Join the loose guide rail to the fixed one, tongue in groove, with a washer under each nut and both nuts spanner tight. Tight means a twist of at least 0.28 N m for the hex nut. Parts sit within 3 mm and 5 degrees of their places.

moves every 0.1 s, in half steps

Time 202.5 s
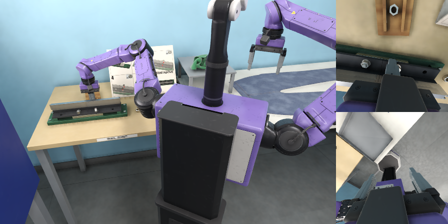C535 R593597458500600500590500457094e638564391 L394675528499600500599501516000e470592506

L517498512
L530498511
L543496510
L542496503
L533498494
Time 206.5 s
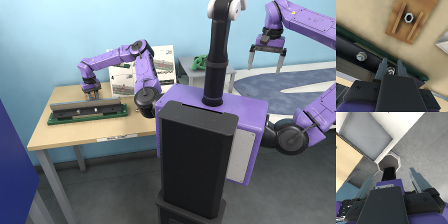C535 R593597458500600500590500457094e638564391 L395675530499600500584501555027e470592506

L515496472500478500500
L512498483
L507500492500504500488
L504500500500534500500e507502501
L504500500500570500500
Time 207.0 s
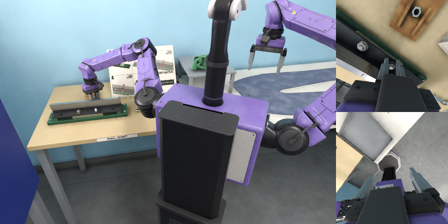C535 R593597458500600500590500457094e638564391 L398674527499600500581501558019e473591506

L507500501500606500500e507500501
L509500500498624501500
L509500500498626501500
L509500495498614501500e504496498
L504500491499578498500
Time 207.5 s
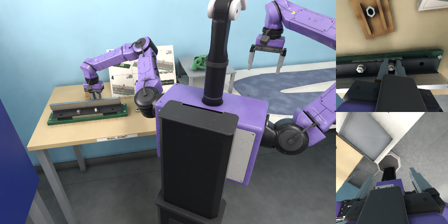C535 R593597458500600500590500457094e638564391 L399674528499600501598501481021e474589505

L499500489498540501494
L496500488498514501500
L494500488
hold
L491500487
hold
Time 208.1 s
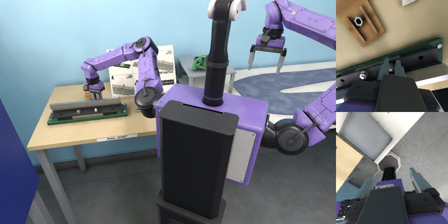C535 R593597458500600500590500457094e637564391 L400674529500600502593501464019e475589505

hold
L492500488
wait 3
L491500487496494502514
L489500488496466502508
L490500494498430501500e500508504
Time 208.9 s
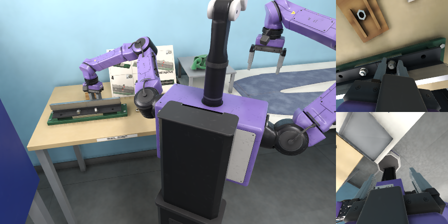C535 R593597458500600500590500457094e637564391 L398674527500600501597501474027e474589505

L493498499498396501500e498510505
L495498503498378501500
R503502501 L494500501500378500500e497508504
L492500497500390500500
L494500496500426500500
